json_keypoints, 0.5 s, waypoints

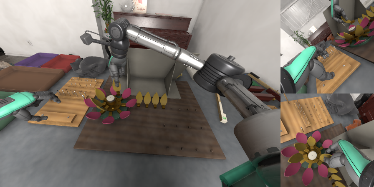R 530 -37 144, -45 1 -89, 88 18 -44, 0, tips 14 41 123, 21 54 125, 5 53 125, -10 43 56, -22 41 51. L 491 240 96, 33 -26 -91, -71 57 -42, 58, tips 15 -10 124, 24 -84 125, 6 -83 126, -10 -41 66, -21 -39 60. Base. Camera 172 -26 430, 67 -25 -70, -29 -95 6
{"right": {"points": [583.6, -39.0, 251.0, 521.1, -39.2, 148.1, 538.7, -35.7, 139.3], "thumb": [14.4, 40.8, 123.4], "index": [20.8, 53.9, 124.8], "middle": [5.4, 52.6, 125.1], "ring": [-10.0, 42.7, 56.0], "little": [-21.9, 41.5, 50.8]}, "left": {"points": [451.4, 270.9, 204.8, 463.2, 261.8, 79.4, 518.8, 217.3, 112.4], "thumb": [15.5, -10.1, 124.2], "index": [23.5, -83.7, 125.5], "middle": [6.1, -83.4, 125.5], "ring": [-10.0, -40.6, 66.0], "little": [-21.1, -39.0, 59.9]}, "base": [0.0, 0.0, 0.000]}

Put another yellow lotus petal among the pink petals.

{"right": {"points": [614.7, 3.3, 243.7, 558.0, 0.6, 137.5, 575.9, 5.2, 129.8], "thumb": [15.7, 72.2, 106.9], "index": [19.8, 37.3, 117.2], "middle": [4.9, 36.1, 115.7], "ring": [-10.1, 42.9, 55.9], "little": [-21.6, 41.5, 50.7]}, "left": {"points": [451.1, 270.7, 204.9, 462.9, 261.7, 79.5, 518.6, 216.9, 112.7], "thumb": [15.8, -10.2, 124.3], "index": [23.5, -84.6, 125.5], "middle": [6.1, -83.6, 125.5], "ring": [-10.0, -40.9, 65.9], "little": [-21.6, -39.6, 59.2]}, "base": [0.1, 0.0, 0.000]}
